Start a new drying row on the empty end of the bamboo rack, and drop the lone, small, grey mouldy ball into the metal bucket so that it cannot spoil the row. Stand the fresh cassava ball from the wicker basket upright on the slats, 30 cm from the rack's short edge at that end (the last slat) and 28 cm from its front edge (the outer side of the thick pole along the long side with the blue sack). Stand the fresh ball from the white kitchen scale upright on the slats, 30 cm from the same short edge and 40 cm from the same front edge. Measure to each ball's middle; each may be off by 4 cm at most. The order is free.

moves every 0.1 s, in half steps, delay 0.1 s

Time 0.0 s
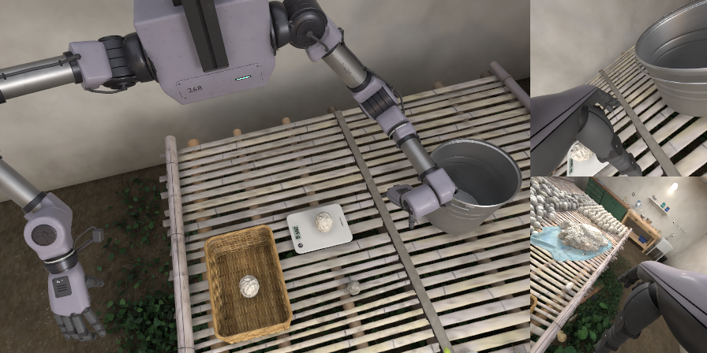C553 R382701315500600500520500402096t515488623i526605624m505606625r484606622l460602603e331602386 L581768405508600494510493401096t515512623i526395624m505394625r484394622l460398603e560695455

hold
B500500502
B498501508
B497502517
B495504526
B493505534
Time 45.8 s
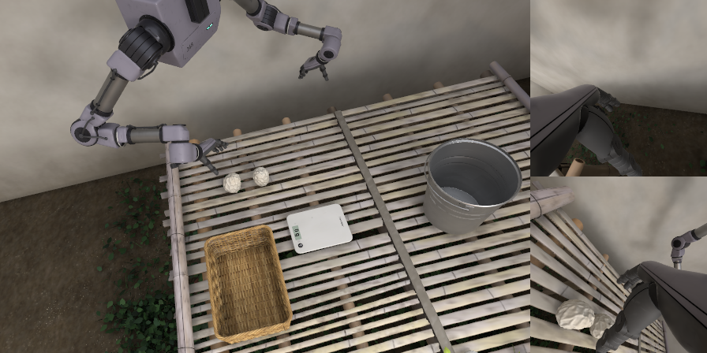C553 R422778477545589499502500600096t515491624i526603625m505602626r484603622l461597606e326714470 L527801615509600502583493444096t515512623i526395624m505394625r484394622l460398603e475728630

hold
hold
hold
hold
hold
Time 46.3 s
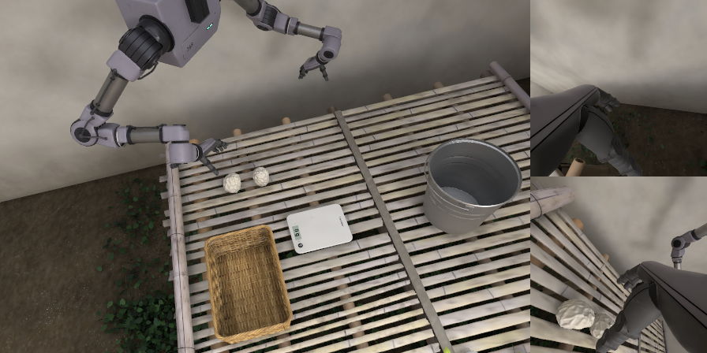C553 R422778477545589499502500600096t515491624i526603625m505602626r484603622l461597606e326714470 L527801615509600502583493444096t515512623i526395624m505394625r484394622l460398603e475728630

hold
hold
hold
hold
hold
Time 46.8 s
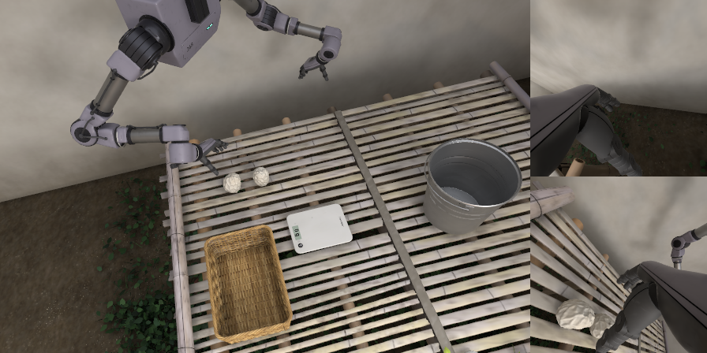C553 R422778477545589499502500600096t515491624i526603625m505602626r484603622l461597606e326714470 L527801615509600502583493444096t515512623i526395624m505394625r484394622l460398603e475728630

done
